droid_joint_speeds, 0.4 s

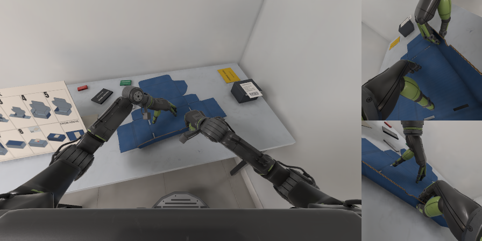R joints 23 26 -50 117 9 -69 36, 447 -41 860, 17 7 -98, 90 39 19, 0, tips 16 38 124, 22 51 124, 5 51 125, -12 50 121, -27 50 110. L joints 37 23 -39 84 60 -69 -34, 515 83 837, 0 0 -100, -42 91 0, 96, tips 15 12 123, 21 -106 124, 4 -107 126, -13 -107 122, -28 -105 102. Torso joints 460. Base. Head 0 55. Camera 95 0 1418, 57 0 -82, 0 -100 0

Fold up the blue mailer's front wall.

[-0.13, -0.03, -0.01, 0.15, -0.22, -0.16, 0.14, 1.00, 0.000, 0.000, 0.000, 0.000, 0.000, 0.000, 0.000, 0.000, 0.000, 0.000, 0.000, 0.000, 0.000, 0.000, 0.000, -0.01, 0.00, -0.03, 0.05, 0.05, -0.04, -0.07, 0.00, 0.000, 0.000, 0.000, 0.000, 0.000, 0.000, 0.000, 0.000, 0.000, 0.000, 0.000, 0.000, 0.000, 0.000, 0.000, 0.000, 0.000, 0.000, 0.000, 0.00, 0.00]
